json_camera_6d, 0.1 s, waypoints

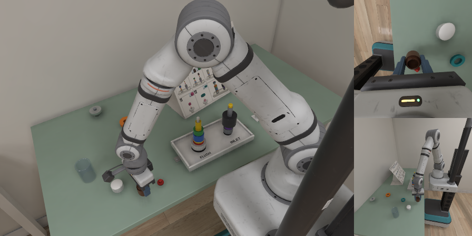R -113 230 870, 6 71 70, -62 -53 58, 38. Base. Camera 1627, -7 -71 -70
{"arm": {"position": [-0.113, 0.230, 0.870], "rotation": [-0.783, 0.473, -0.404, -0.619, -0.525, 0.584], "gripper": 0.038}, "base": [0.000, 0.000, 0.000]}

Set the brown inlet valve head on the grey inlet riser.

{"arm": {"position": [-0.070, 0.193, 0.862], "rotation": [-0.783, 0.474, -0.402, -0.618, -0.525, 0.585], "gripper": 0.001}, "base": [0.000, 0.000, 0.000]}
